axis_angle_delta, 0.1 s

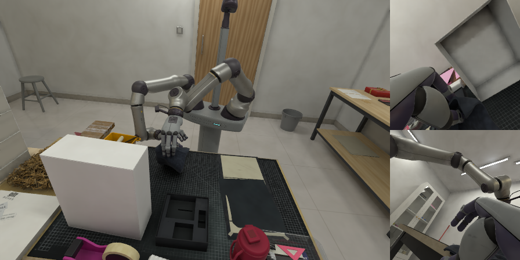R 416 -37 10, 11 93 -36, 10 35 93, 60, tips 16 13 137, 26 89 138, 6 89 138, -15 90 134. L 731 41 171, 33 11 -94, -88 -33 -35, 2, tips 16 -39 138, 23 -57 139, 6 -58 139, -12 -53 134. Camera 1281 368 654, -81 -31 -50, -40 91 7

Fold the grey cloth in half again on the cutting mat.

right position: 1.0 0.8 -0.1; rotation: 0.03 0.72 -0.69 1.1; gripper: 6.0; thumb: 0.0 0.0 0.0; index: 0.0 0.0 0.0; middle: 0.0 0.0 0.0; ring: 0.0 0.0 0.0
left position: 0.0 0.0 0.0; gripper: 0.0; thumb: 0.2 -2.6 -1.0; index: -0.1 1.5 -0.6; middle: 0.0 0.8 -0.4; ring: -0.1 0.0 0.0
